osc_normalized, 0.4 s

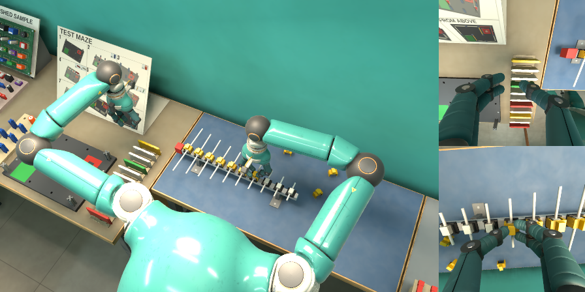R 407 10 99, -1 2 -100, 3 100 2, 7, tips 0 -12 145, 12 11 145, -12 12 145. L 366 457 168, 0 0 -100, -3 -100 0, 24, tips 0 21 146, 12 -20 147, -12 -20 147. Base. Camera -244 -263 1262, 49 30 -82, 45 -89 -5

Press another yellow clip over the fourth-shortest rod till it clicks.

[-0.003, -0.003, 0.104, -0.006, 0.007, -0.002, 1.00, 0.000, 0.000, 0.000, 0.000, 0.000, 0.000, 0.000, 0.000, 0.000, 0.000, 0.000, 0.000, 0.000, 0.000, 0.000, 0.63, 0.000, 0.000, 0.000, 0.000, 0.000, 0.000, 0.000, 0.000, 0.000, 0.000, 0.000, 0.000]
